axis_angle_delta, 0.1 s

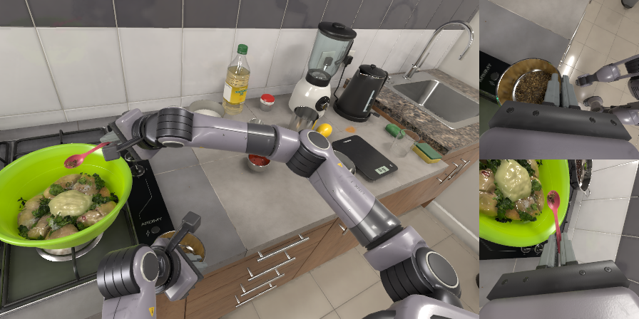R 706 -327 202, 81 -11 -58, 58 -2 81, 11. L 428 -189 86, -28 -54 -80, -88 48 -2, 8. Camera 357 43 624, 11 -73 -68, -94 -30 17

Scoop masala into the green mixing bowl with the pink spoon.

right position: 0.5 0.1 0.4; rotation: -0.85 -0.42 0.31 9.7; gripper: 0.0
left position: 0.0 0.0 0.0; rotation: -0.39 -0.92 0.07 0.1; gripper: 0.0
